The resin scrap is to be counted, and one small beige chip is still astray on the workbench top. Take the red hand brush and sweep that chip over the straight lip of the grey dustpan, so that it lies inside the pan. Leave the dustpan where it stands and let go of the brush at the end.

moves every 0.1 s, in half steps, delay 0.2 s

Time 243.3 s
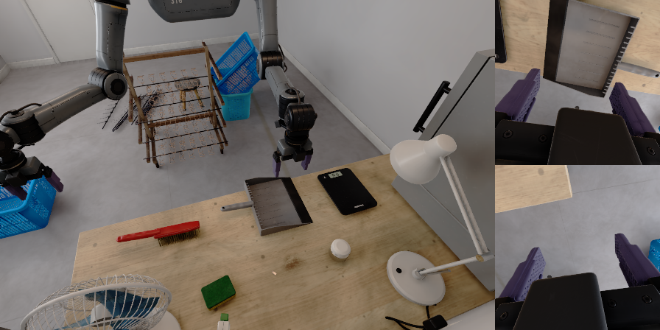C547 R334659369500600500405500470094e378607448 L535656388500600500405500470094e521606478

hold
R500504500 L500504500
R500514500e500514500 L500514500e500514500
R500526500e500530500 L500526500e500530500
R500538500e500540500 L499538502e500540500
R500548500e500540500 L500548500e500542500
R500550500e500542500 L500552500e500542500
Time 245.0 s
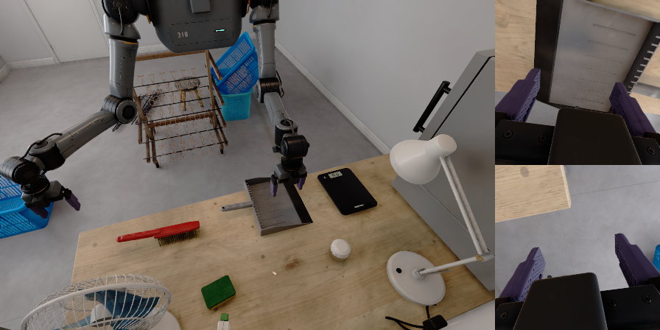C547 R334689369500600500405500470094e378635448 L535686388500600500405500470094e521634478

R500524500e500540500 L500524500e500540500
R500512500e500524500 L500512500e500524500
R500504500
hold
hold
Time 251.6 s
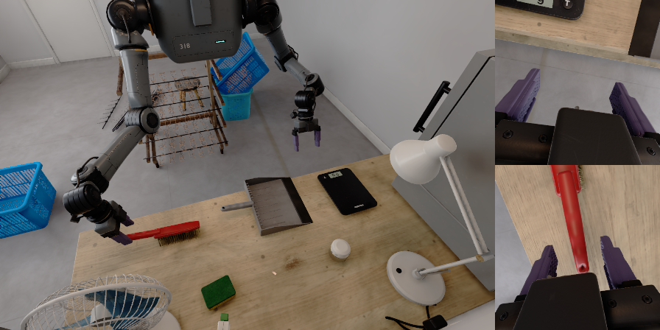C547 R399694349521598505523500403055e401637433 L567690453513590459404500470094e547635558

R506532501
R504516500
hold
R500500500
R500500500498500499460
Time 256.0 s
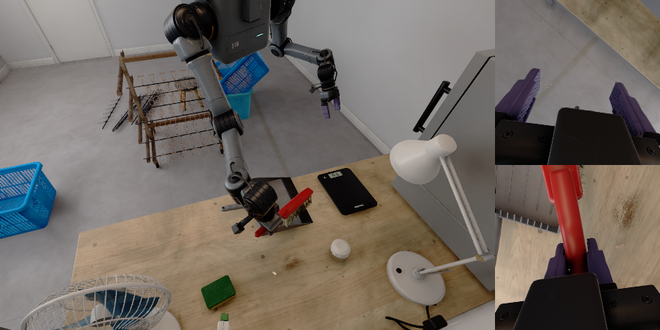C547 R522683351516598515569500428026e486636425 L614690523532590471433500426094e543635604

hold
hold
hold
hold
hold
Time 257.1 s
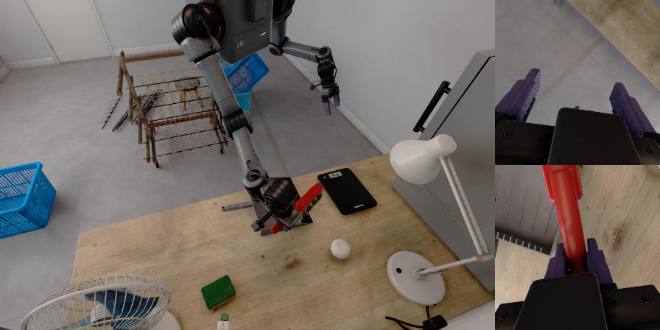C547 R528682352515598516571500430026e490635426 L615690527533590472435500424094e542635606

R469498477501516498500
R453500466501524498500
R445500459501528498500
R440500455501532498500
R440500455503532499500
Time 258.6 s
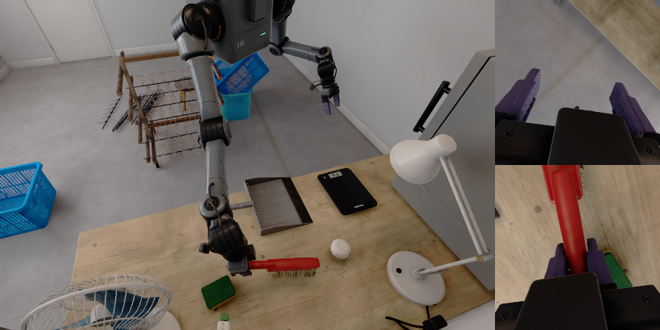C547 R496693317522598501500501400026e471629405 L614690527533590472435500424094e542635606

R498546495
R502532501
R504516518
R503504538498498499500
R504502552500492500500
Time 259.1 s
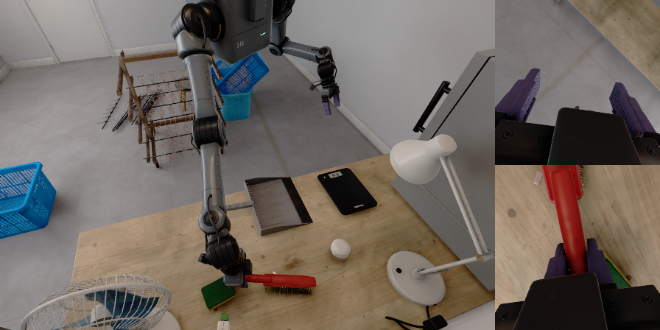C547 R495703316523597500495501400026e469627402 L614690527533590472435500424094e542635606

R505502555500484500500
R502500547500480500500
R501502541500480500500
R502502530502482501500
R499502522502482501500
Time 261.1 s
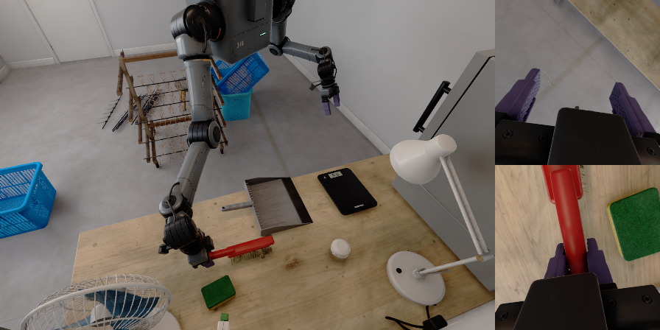C547 R464698329521598507528500404026e460636412 L614691527533590472435500424094e542635606

hold
hold
hold
R493510501498502499500
R486522501
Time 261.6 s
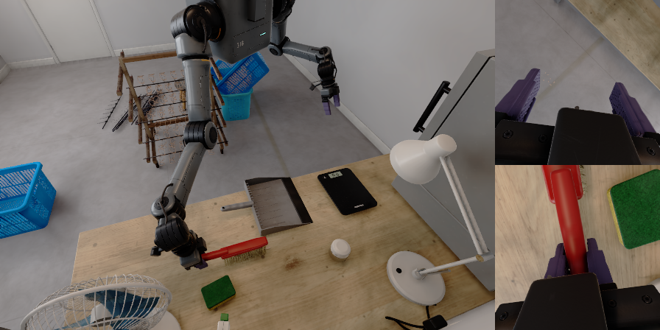C547 R462698329521598507530501404026e459636411 L615690527533590472435500424094e542635606

R488524501
R498518499
R520508504
R545502513
R567502522
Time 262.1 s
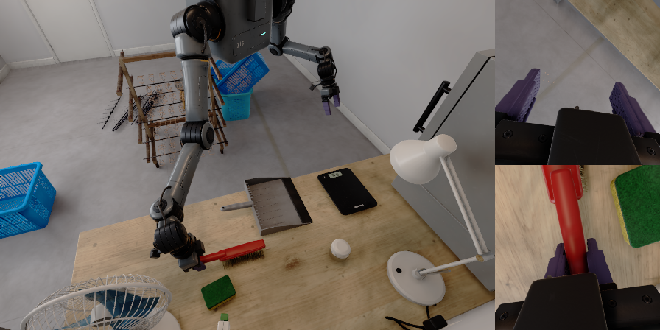C547 R461703329521598506529500404026e457636412 L614691527533590472435500424094e542635606

R580502524
R586502525
R588504526
R585504527
R587502528
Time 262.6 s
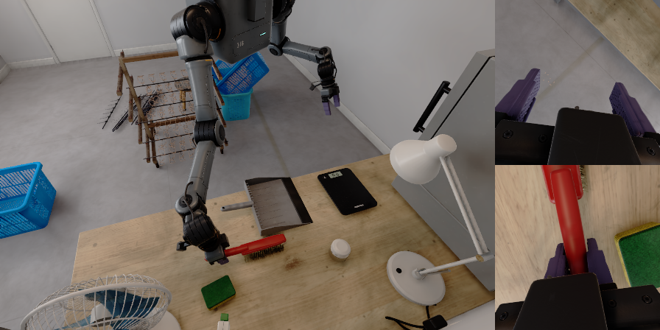C547 R483703335522597506528500404026e467640419 L615691527533590472435500424094e542635606

R587502528
R587502528
R585502527
R587504528
R586504525
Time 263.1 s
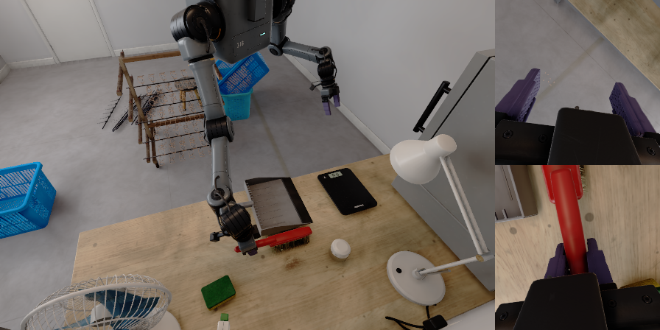C547 R509703343521598506528500404026e475641425 L614691527533590472435500424094e542635606

R583502526
R575502524
R562504519
R546504515
R534498513
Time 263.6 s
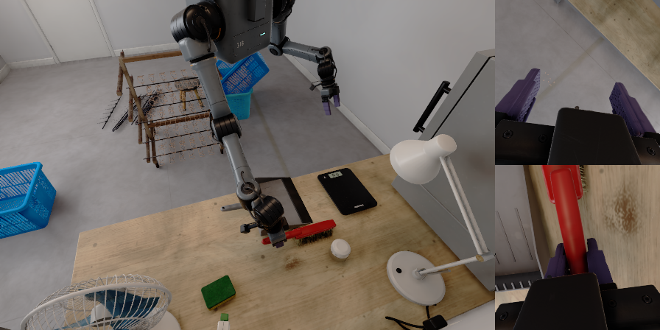C547 R528703349521598506528500404026e481640427 L615690527533590472435500424094e542635606

R518478509
R505454503500502500500
R510442510501512498500
R522444527501524498500
R530462541501532498500
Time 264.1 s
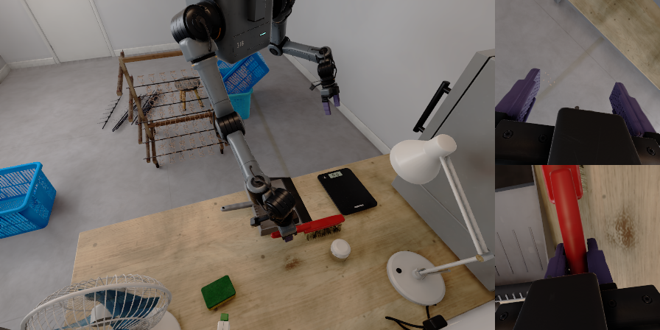C547 R533695352521598505525500403026e484640430 L614691527533590472435500424094e542635606

R535478546501534498500
R536484544501536498500
R537484540501536498500
R539486537499534497500
R540490531499534497500
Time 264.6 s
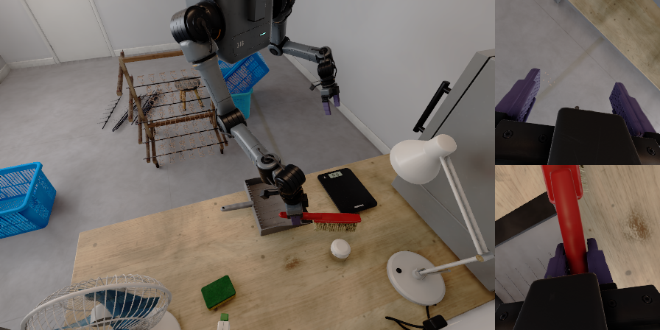C547 R542688363521598498491500400026e484644441 L614690527533590472435500424094e542635606

R540492528502534496500
R541492526502534496500
R543494525499534497500
R543494521499534497500
R544496512499534497500
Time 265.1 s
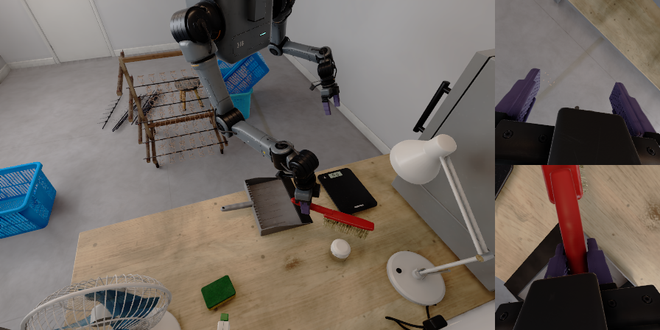C547 R555687372519598490454500411026e482645442 L614690527533590472435500424094e542635606

R546496504499534497500
R546496499499534497500
R545496497499534497500
R540498497499532497500
R538498497499528497500
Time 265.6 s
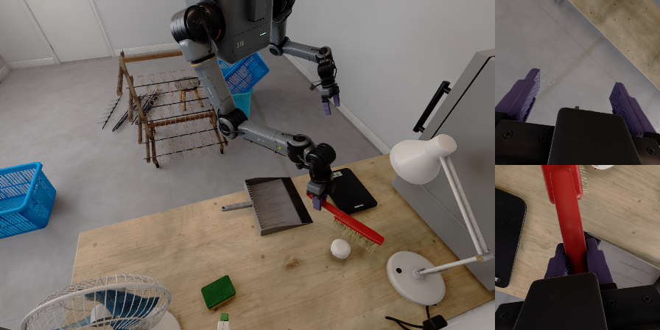C547 R566686373515598485429500429026e486642436 L614690527533590472435500424094e542635606

R528498499499522497500
R519498499498514499500
R510498498498506499500
hold
hold
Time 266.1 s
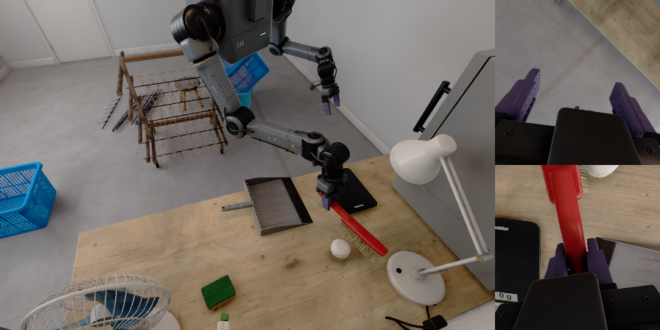C547 R572686373512598482418500443026e492638433 L614690527533590472435500424094e542635606

R500498500496500498500
hold
hold
R516504508499506502500
R532512521499512502500e532484503
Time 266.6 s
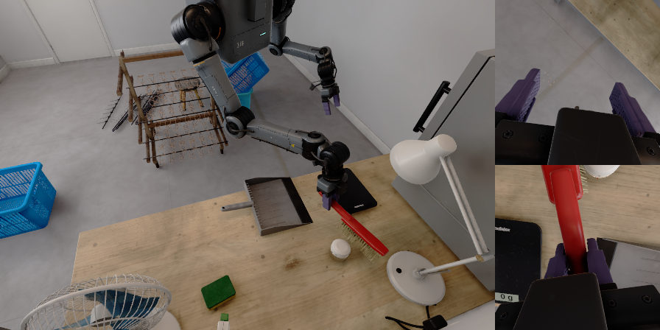C547 R572686373513597482418500443026e491639434 L614690527533590472435500424094e542635606

R539530525498512499500e536484513
R531550523498508499500e528488515
R515558510498504499500e518494512
R505554503e511498508
R501542498e504500505
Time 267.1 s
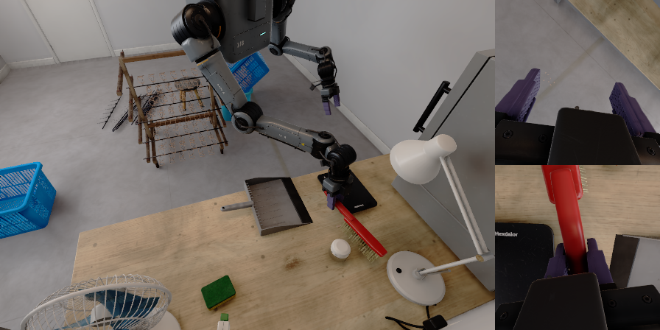C547 R580697378510598481413499451026e500635436 L614691527533590472435500424094e542635606

R499530502e500502504
R490514519e484518514
R476504541
R464502555500498500500
R459502564500496500500
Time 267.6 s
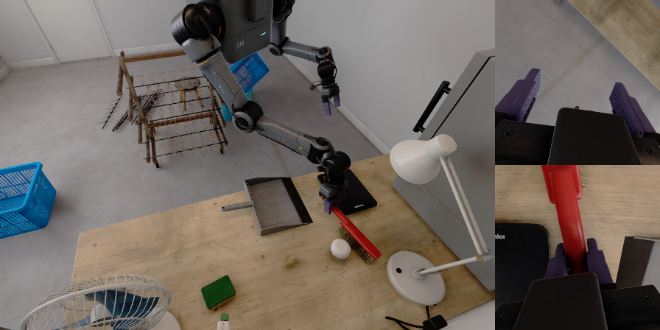C547 R578703382511597480413500451026e496638440 L615691527533590472435500424094e542635606

R456502570500494500500
R454502569502492501500
R456502565
R458502562
R465502558500502500500
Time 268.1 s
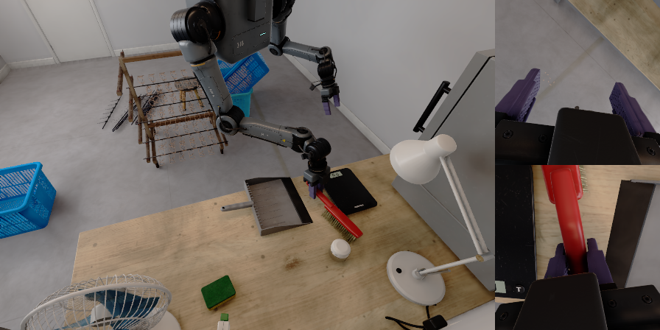C547 R566704401512597481415500447026e479647448 L614690527533590472435500424094e542635606

R473502551500508500500
R484502543502512501500
R491502538502516501500
R495502531501518503500
R498502526502518501500
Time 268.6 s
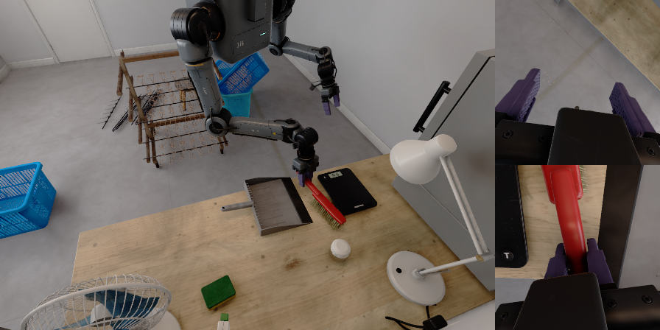C547 R559704415510597479410500457026e470650448 L615690527533590472435500424094e542635606

R502502522502518501500
R502502522500518500500
R502502517500516500500
R504498514502512501500
R505478512
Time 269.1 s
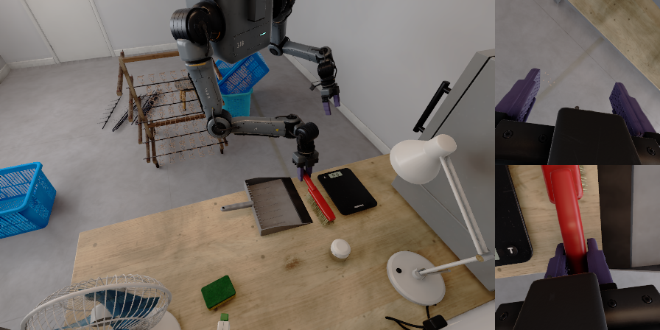C547 R560704420506597478404500472026e472649445 L615691527533590472435500424094e542635606

R506460514
R510466537498500499500
R513486568
R515502583
R513508577498500499500
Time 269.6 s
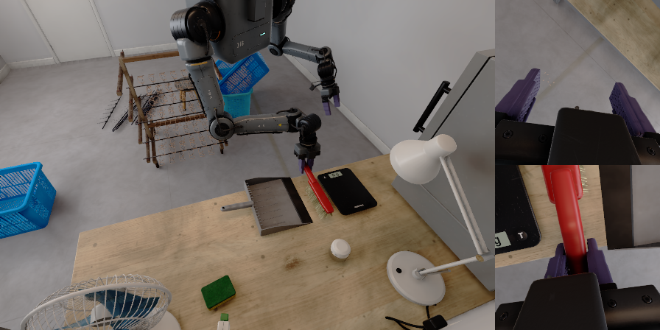C547 R562698430505598479403500474026e475647440 L614691527533590472435500424094e542635606

R510510558
R507512538
R501508519
hold
R501498498
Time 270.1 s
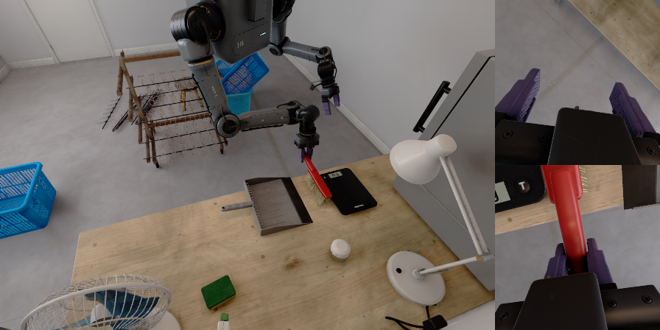C547 R564701444505598479403500474026e478647444 L615690527533590472435500424094e542635606

hold
hold
hold
R501508498
R500516500
R499516502
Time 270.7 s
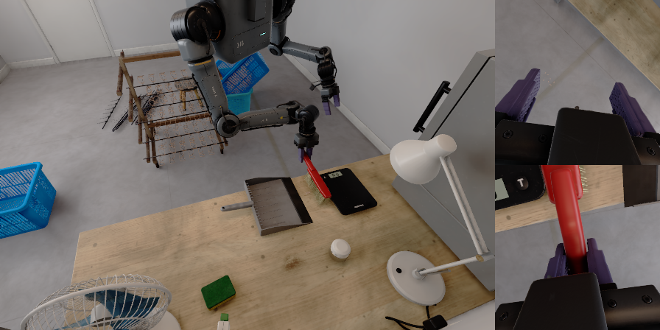C547 R564701444506598479403500474026e478647444 L615690527533590472435500424094e542635606

R488510496
R434506479
R375504463
R349498460
R356492464
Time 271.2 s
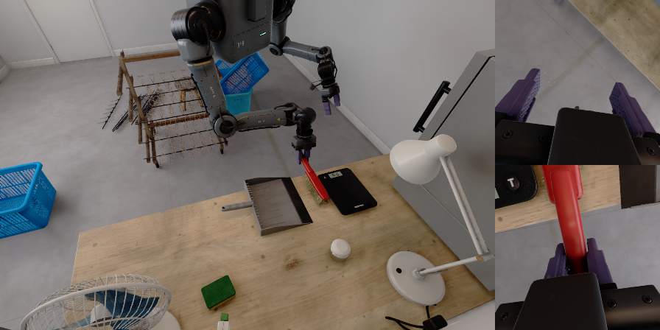C547 R555704441507597478403501474026e464648439 L615690528533590472435500424094e542635606

R383494472
R407500475
R436500484
R459494487
R480478491
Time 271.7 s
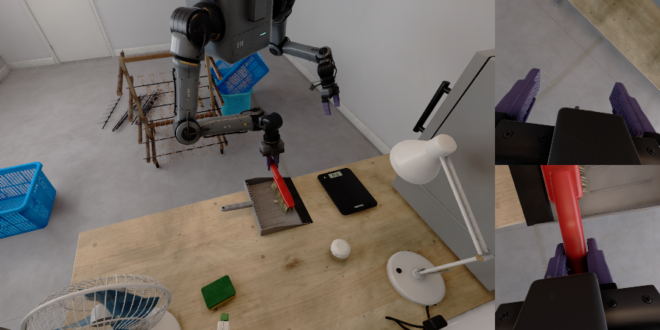C547 R521702433506598479403500474026e436645433 L614691527533590472435500424094e542635606

R493466496
R506462497
R519466503
R542480506
R566494508
